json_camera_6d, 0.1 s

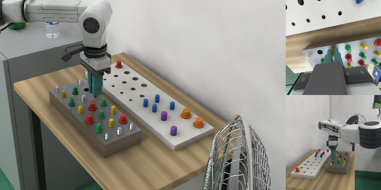R -143 -15 1298, -5 84 53, 59 46 -67, 11. Base. Camera 1560, 5 -84 -54
{"arm": {"position": [-0.143, -0.015, 1.298], "rotation": [0.805, -0.281, 0.523, 0.591, 0.456, -0.665], "gripper": 0.011}, "base": [0.000, 0.000, 0.000]}

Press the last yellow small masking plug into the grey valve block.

{"arm": {"position": [-0.144, -0.009, 1.301], "rotation": [0.804, -0.280, 0.524, 0.592, 0.458, -0.663], "gripper": 0.000}, "base": [0.000, 0.000, 0.000]}
